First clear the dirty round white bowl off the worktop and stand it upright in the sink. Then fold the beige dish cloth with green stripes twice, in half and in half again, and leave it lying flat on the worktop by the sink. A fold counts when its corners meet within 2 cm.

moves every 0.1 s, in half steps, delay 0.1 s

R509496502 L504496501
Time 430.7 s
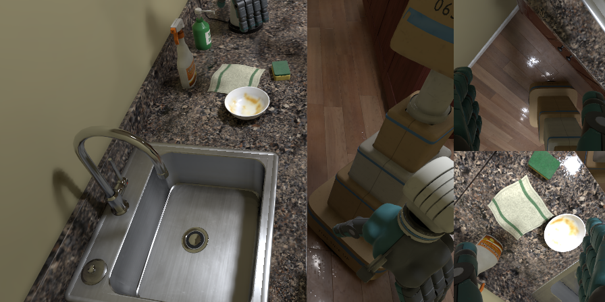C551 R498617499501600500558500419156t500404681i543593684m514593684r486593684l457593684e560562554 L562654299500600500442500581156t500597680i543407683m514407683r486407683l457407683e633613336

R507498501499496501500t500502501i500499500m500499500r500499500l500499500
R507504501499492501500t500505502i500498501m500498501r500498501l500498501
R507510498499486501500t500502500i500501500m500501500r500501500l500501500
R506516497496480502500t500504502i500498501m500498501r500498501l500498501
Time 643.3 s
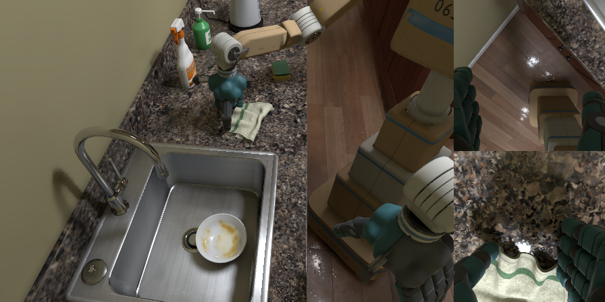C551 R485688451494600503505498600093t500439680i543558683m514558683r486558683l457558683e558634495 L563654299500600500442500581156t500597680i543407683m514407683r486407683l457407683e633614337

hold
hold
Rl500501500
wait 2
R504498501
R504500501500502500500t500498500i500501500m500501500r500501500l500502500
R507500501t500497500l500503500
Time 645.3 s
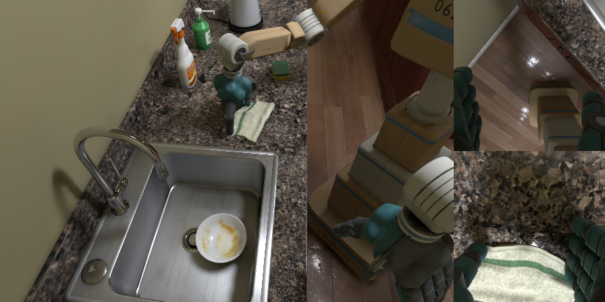C551 R490689450495600503517498598126t500421680i543573683m514573683r486573683l457573683e561636496 L563654299500600500442500581156t500597680i543407683m514407683r486407683l457407683e633614337

R507500498500502500500t500498500
R506500500l500505499
Rt500506501i500498500m500498500r500498500l500499500
Rt500510502i500496501m500496501r500496501l500496501
Rt500513503i500495501m500495501r500495501l500495501
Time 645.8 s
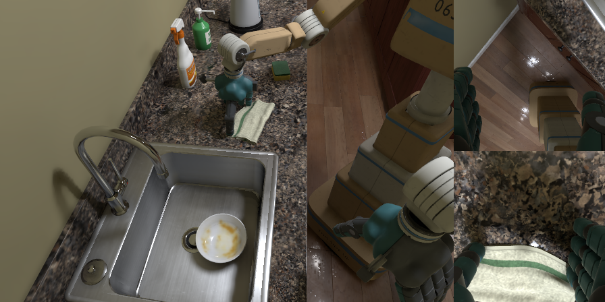C551 R491689450495600503519498598130t500418680i543574683m514574683r486574683l457574683e561636496 L563654299500600500442500581156t500597680i543407683m514407683r486407683l457407683e633614337

Rt500511502
Rt500507501
Rt500503500
Rt500501500i500499500m500499500r500499500l500499500
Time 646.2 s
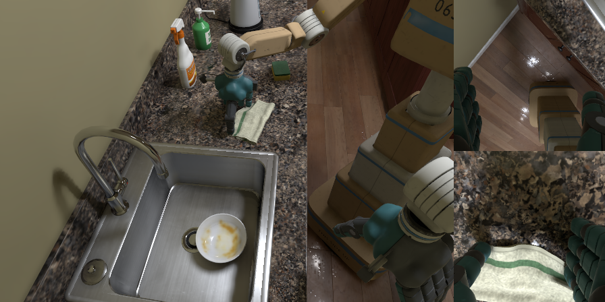C551 R491688450495600503519498598118t500427681i543571684m514571684r486571684l457571684e561636496 L563654299500600500442500581156t500597680i543407683m514407683r486407683l457407683e633614337

Rt500499500
hold
R506500500t500497500i500503500m500503500r500503500l500503500
R507500498501500499500t500495500i500506500m500506500r500506500l500505500
R507500498501498499500t500491499i500509499m500509499r500509499l500509499
R507500501t500493499i500505499m500505499r500505499l500506499
R507500501501496501500t500491499i500505499m500505499r500505499l500507499
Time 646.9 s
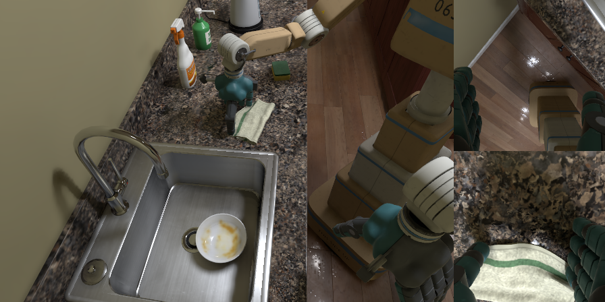C551 R491688449495600503518498598126t500423681i543575684m514575684r486575684l457575684e561636496 L563654299500600500442500581156t500597680i543407683m514407683r486407683l457407683e632614337

R507500501t500492499i500503500m500503500r500503500l500506500
Rl500506500
Rt500495499
hold
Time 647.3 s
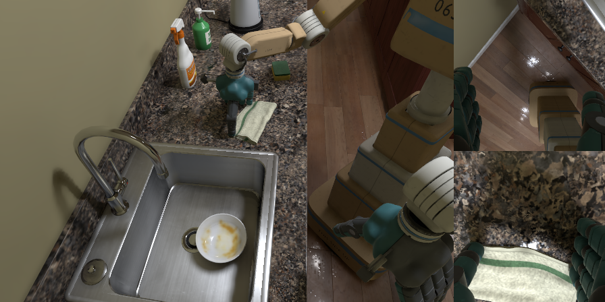C551 R492688449495600503516498599140t500415680i543581683m514581683r486581683l457581683e562637496 L563654299500600500442500581156t500597680i543407683m514407683r486407683l457407683e633614337

Rt500498500
hold
Rt500499500
R504496501
R504490501501502499500t500500499
R504480501500504500500t500499500l500502500
R501468501500506500500t500504501i500498500m500498500r500498500l500499500
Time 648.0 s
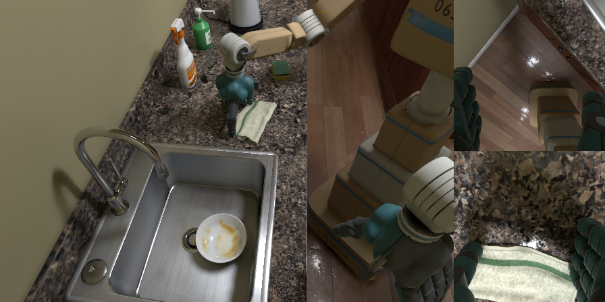C551 R492687450495600503518498598141t500414680i543581683m514581683r486581683l457581683e561636496 L562654299500600500442500581156t500597680i543407683m514407683r486407683l457407683e633614337

R504464501500510500500t500508503i500497501m500497501r500497501l500497501
R503468500500516500500t500502500i500498500m500498500r500498500l500498500
R504474501500524500500t500504500i500496500m500496500r500496500l500496500
R507476501500530500500
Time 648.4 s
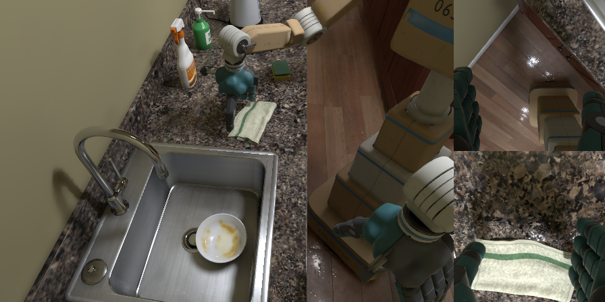C551 R492681450496600503530498595134t500418681i543578684m514578684r486578684l457578684e559635497 L563654299500600500442500581156t500597680i543407683m514407683r486407683l457407683e633614337

R509480502500532500500t500503500i500496500m500496500r500496500l500496500
R511482502499532499500t500503500i500497500m500497500r500497500l500497500
R513484504497532500500t500504500i500496500m500496500r500496500l500496500
R514484505499532501500i500496500m500496500r500496500l500496500
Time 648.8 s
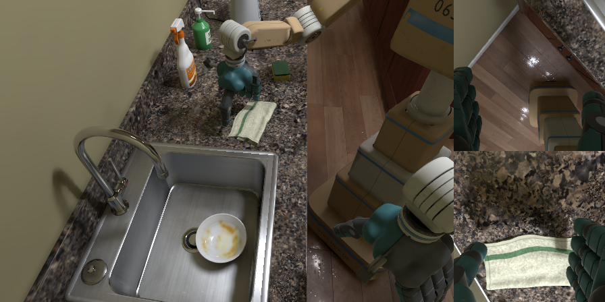C551 R494678450497600503550499587128t500421681i543574684m514574684r486574684l457574684e559634498 L563654299500600500442500581156t500597680i543407683m514407683r486407683l457407683e633614337

R514484505500532500500t500503500i500495500m500495500r500495500l500495500
R513486504499530499500t500503499i500496500m500496500r500496500l500496500
R513492504499532499500t500503499i500495500m500495500r500495500l500495500
R513496504500532500500t500503500i500495500m500495500r500495500l500495500
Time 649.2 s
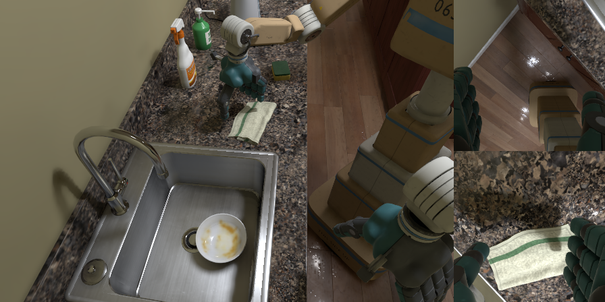C551 R496676451497600503569500572119t500425681i543569684m514569684r486569684l457569684e559634500 L563654299500600500442500581156t500597680i543407683m514407683r486407683l457407683e633614337

R513496504500532500500t500504500i500495500m500495500r500495500l500495500
R514494502499532499500t500505500i500496500m500496500r500496500l500496500
R516494504499532499500t500509500i500495500m500495500r500495500l500495500
R514496502500532500500t500502500i500499500m500499500r500499500l500499500
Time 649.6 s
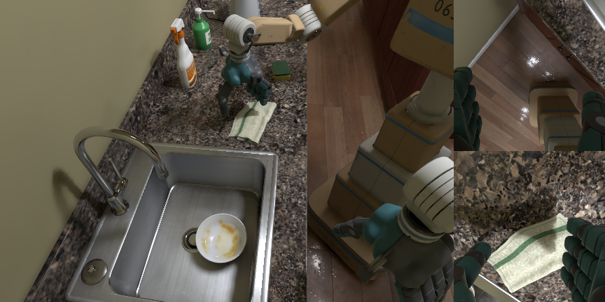C551 R498675452498600503585500552110t500429680i543564684m514564684r486564684l457564684e560635501 L563654299500600500442500581156t500597680i543407683m514407683r486407683l457407683e633614337

R513498504500532500500t500507501i500496500m500496500r500496500l500496500
R511496502497530500500t500503500i500496500m500496500r500496500l500496500
R510496504497532500500t500509500i500495500m500495500r500495500l500495500
R510496504500532500500t500504500i500495500m500495500r500495500l500495500
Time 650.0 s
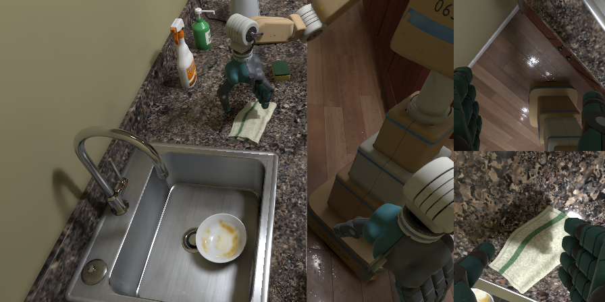C551 R500676452499600502595500530101t500434681i543560684m514560684r486560684l457560684e561635503 L563654299500600500442500581156t500597680i543407683m514407683r486407683l457407683e633614337

R513498504500532500500t500507500i500495500m500495500r500495500l500495500
R513498504499532499500t500504500i500495500m500495500r500495500l500495500
R513498504499532499500t500509500i500495500m500495500r500495500l500495500
R513496504500532500500t500504500i500495500m500495500r500495500l500495500
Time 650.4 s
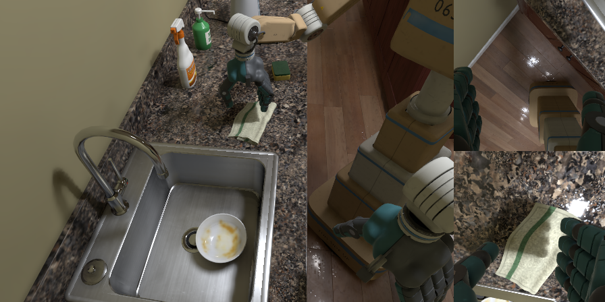C551 R502676453500600502600500506089t500439681i543555684m514555684r486555684l457555684e562636504 L563654299500600500442500581156t500597680i543407683m514407683r486407683l457407683e633614337

R513498504499532501500t500504500i500495500m500495500r500495500l500495500
R513498504497532500500t500504500i500495500m500495500r500495500l500495500
R512500505499532499500t500504500i500495500m500495500r500495500l500495500
R511498502499532499500t500504500i500495500m500495500r500495500l500495500
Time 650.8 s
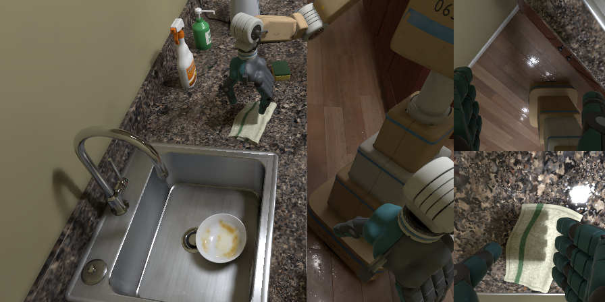C551 R505676454500600501598500481079t500444681i543549684m514549684r486549684l457549684e563636506 L563654299500600500442500581156t500597680i543407683m514407683r486407683l457407683e633614337

R511498502500530500500t500505500i500495500m500495500r500495500l500495500
R510498504500526500500
R510498504500522500500t500505500i500497500m500497500r500497500l500497500
R509498502500516500500t500505500
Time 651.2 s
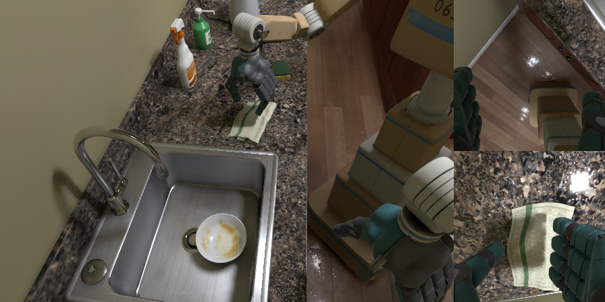C551 R506677455500600500591500458070t500449681i543544684m514544684r486544684l457544684e564637508 L563654299500600500442500581156t500597680i543407683m514407683r486407683l457407683e633614337

R507498501500510500500t500505500
Rt500501500
Rt500504499i500497500m500497500r500497500l500497500
Rt500502500i500499500m500499500r500499500l500499500
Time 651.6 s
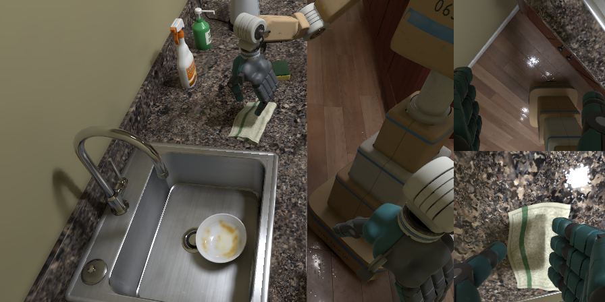C551 R507677455501600500589500454063t500453680i543542684m514542684r486542684l457542684e565637508 L563654299500600500442500581156t500597680i543407683m514407683r486407683l457407683e633614337

Rt500503500i500499500m500499500r500499500l500499500
Ri500501500m500501500r500501500l500501500
Rt500501500
R500496500t500502500i500499500m500499500r500499500l500499500
R494496500t500501500i500499500m500499500r500499500l500499500
R484496499499498501500
R476498500t500504500i500498500m500498500r500498500l500498500
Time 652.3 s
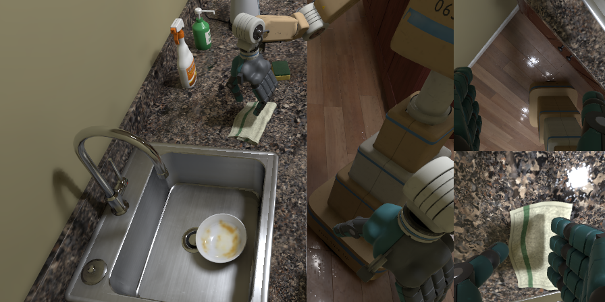C551 R506677455500600500589500454061t500455681i543542684m514542684r486542684l457542684e564637508 L563654299500600500442500581156t500597680i543407683m514407683r486407683l457407683e633614337

R470500500501496501500t500502500
R465502497501494501500t500505500i500495500m500495500r500495500l500495500
R464504494t500505500i500495500m500495500r500495500l500495500
R467506494500496503500t500505500i500494500m500494500r500494500l500494500
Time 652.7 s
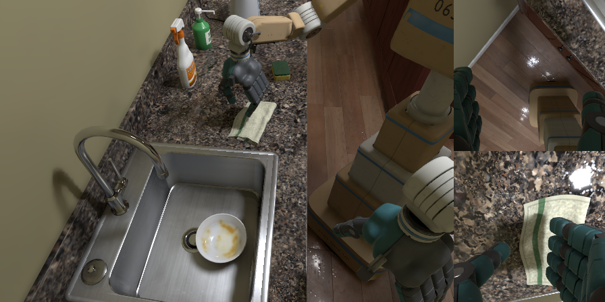C551 R498678454500600500590500457055t500457681i543539684m514539684r486539684l457539684e561634505 L563654299500600500442500581156t500597680i543407683m514407683r486407683l457407683e633614337

R472508495500496503500t500506500i500494500m500494500r500494500l500494500
R472510498500496503500t500506500i500495500m500495500r500495500l500495500
R476514500t500506500i500496500m500496500r500496500l500496500
R482516499t500504499
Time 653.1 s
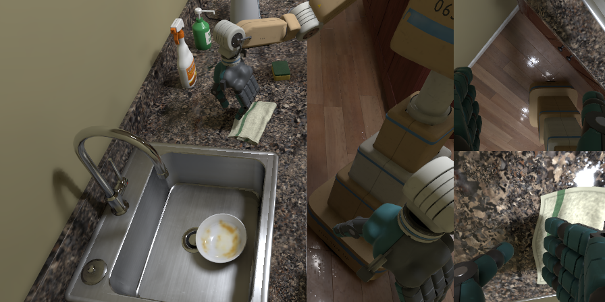C551 R491681454500600500592500460043t500463681i543532684m514532684r486532684l457532684e558632501 L563654299500600500442500581156t500597680i543407683m514407683r486407683l457407683e633614337

R487516499500500503500t500507498i500497499m500497499r500497499l500497499
R492514500t500501500i500499500m500499500r500499500l500499500
R494508500t500504499i500498499m500498499r500498499l500498499
Rt500500501i500499500m500499500r500499500l500499500
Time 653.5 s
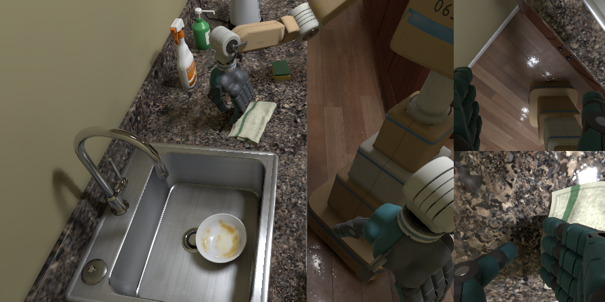C551 R487686454499600501592501460037t500467680i543530683m514530683r486530683l457530683e557632499 L563654299500600500442500581156t500597680i543407683m514407683r486407683l457407683e633614337

R503496500t500502500
Rt500500501
hold
R503498500
R503502500
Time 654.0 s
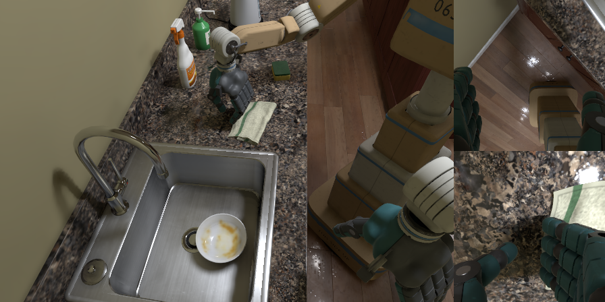C551 R487686454499600500592501460035t500468681i543529683m514529683r486529683l457529683e557632499 L563654299500600500442500581156t500597680i543407683m514407683r486407683l457407683e633614337

R503506500
R503506500
R503506500
R503504500
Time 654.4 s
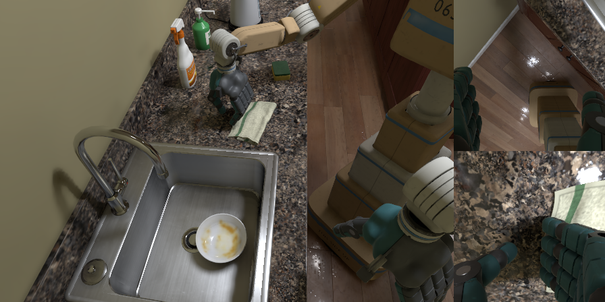C551 R487688454499600500592501460036t500468681i543529683m514529683r486529683l457529683e557633498 L563654299500600500442500581156t500597680i543407683m514407683r486407683l457407683e633614337

R503502500m500501500r500501500l500501500
R503496500i500501500
hold
hold
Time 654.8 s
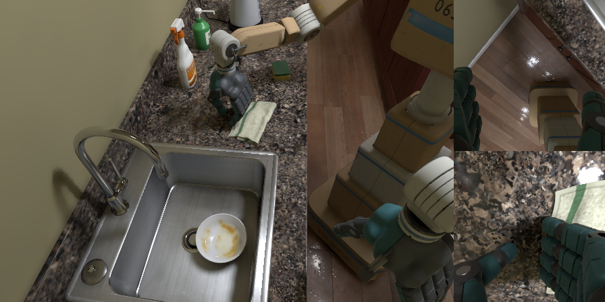C551 R487688454499600500592501460036t500468681i543529683m514529683r486529683l457529683e557632498 L563654299500600500442500581156t500597680i543407683m514407683r486407683l457407683e633614337

Rm500500501r500500501l500500501
hold
hold
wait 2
R506498500501500501500
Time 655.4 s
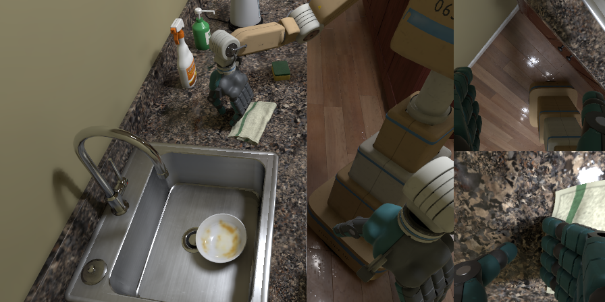C551 R487688454499600500592501460036t500468681i543529684m514529684r486529684l457529684e557633498 L563654299500600500442500581156t500597680i543407683m514407683r486407683l457407683e633614337

hold
R508500500
R510500498499502501500m500501500r500501500l500501500
R510500498
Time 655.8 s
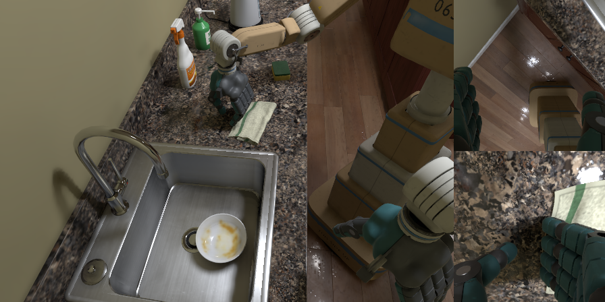C551 R487688453498600501592502460036t500468681i543529684m514529684r486529684l457529684e558633498 L563654299500600500442500581156t500597680i543407683m514407683r486407683l457407683e633614337

R510500498500502500500i500501500
R513500498
R513500498
R511500500501502501500
